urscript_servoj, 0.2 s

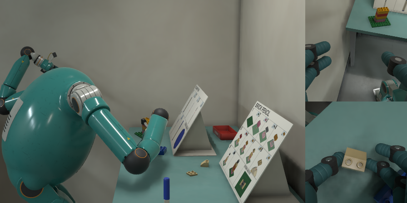R joints 41 55 -15 132 87 -80 38, 352 -105 22, -7 65 -75, 94 30 18, 34, tips 0 -24 147, 12 34 146, -12 18 146. L joints -36 22 129 135 -35 96 -108, 88 410 305, 80 -15 -58, -18 -98 0, 72, tips 0 45 145, 12 -44 147, -12 -44 147. Torso joints 378. Base. Camera -225 -1792 548, 34 93 -17, 94 -34 -1
servoj([0.7134, 0.9660, -0.2661, 2.3069, 1.5230, -1.3925, 0.6679]) # right
rq_move(187) # right
set_thumb([0.000, -0.024, 0.147]) # right
set_index([0.012, 0.034, 0.146]) # right
set_middle([-0.012, 0.018, 0.146]) # right
servoj([-0.6207, 0.3764, 2.2512, 2.3584, -0.6120, 1.6769, -1.8771]) # left
rq_move(110) # left
set_thumb([0.000, 0.045, 0.145]) # left
set_index([0.012, -0.044, 0.147]) # left
set_middle([-0.012, -0.044, 0.147]) # left
set_torso([0.378])
set_base([0.000, 0.000, 0.0000])

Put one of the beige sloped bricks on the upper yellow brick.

servoj([0.7403, 0.9732, -0.2560, 2.3201, 1.5439, -1.4051, 0.6995]) # right
rq_move(218) # right
set_thumb([0.000, -0.017, 0.146]) # right
set_index([0.012, 0.035, 0.146]) # right
set_middle([-0.012, 0.006, 0.142]) # right
rq_move(109) # left
set_base([0.000, 0.000, -0.0004])
